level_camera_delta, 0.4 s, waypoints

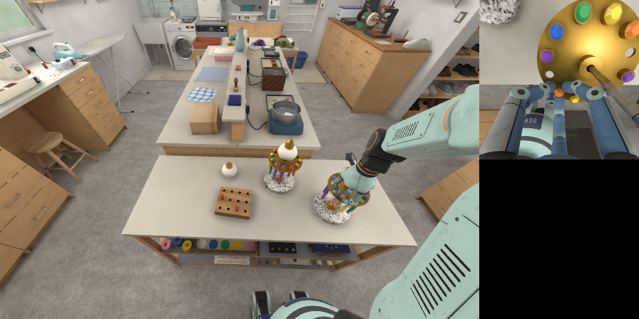R 379 548 308, 0 100 -1, 85 0 -53, 15, tips 0 -15 147, 12 7 147, -15 9 146. Base. Camera 742, 0 75 66, 100 0 0

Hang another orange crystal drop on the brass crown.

R498488500500500500499t500500500i500500500m500500500
